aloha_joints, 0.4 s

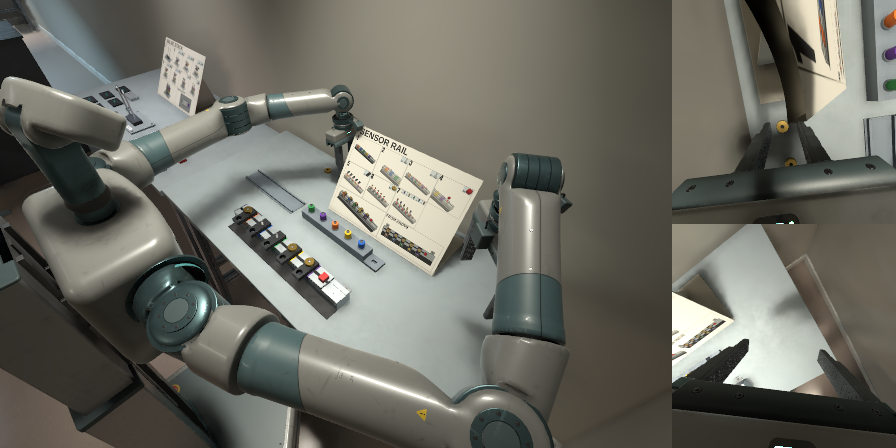R joints 103 70 -79 100 -81 112 -108, 525 -500 243, 0 0 -100, -65 -76 0, 128. L joints 87 15 -83 52 90 -89 -54, 783 112 66, -1 -12 -99, -100 1 1, 46. Torso joints 654. Base. Camera 51 -587 814, 49 51 -71, 71 -70 -1
[1.521, 0.268, -1.454, 0.915, 1.574, -1.555, -0.935, 0.36, 1.799, 1.228, -1.378, 1.744, -1.420, 1.954, -1.879, 1.00, 0.654, 0.000, 0.000, 0.000]

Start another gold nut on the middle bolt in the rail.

[1.516, 0.273, -1.456, 0.926, 1.566, -1.539, -0.927, 0.36, 1.799, 1.228, -1.378, 1.742, -1.420, 1.953, -1.880, 1.00, 0.654, 0.000, 0.000, 0.000]
